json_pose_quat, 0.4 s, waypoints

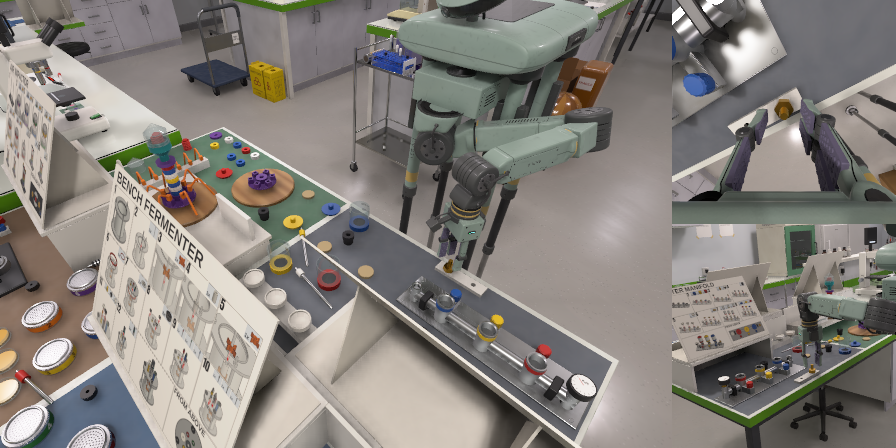R 460 231 57, 0 0 -100, -50 -87 0, 41. Base. Camera 1098 486 729, -52 -54 -66, -71 70 -2
{"arm": {"position": [0.460, 0.231, 0.057], "rotation": [0.001, -0.966, 0.258, 0.001], "gripper": 0.041}, "base": [0.000, 0.000, 0.000]}

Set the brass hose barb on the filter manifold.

{"arm": {"position": [0.461, 0.231, 0.031], "rotation": [0.001, -0.966, 0.260, 0.000]}}
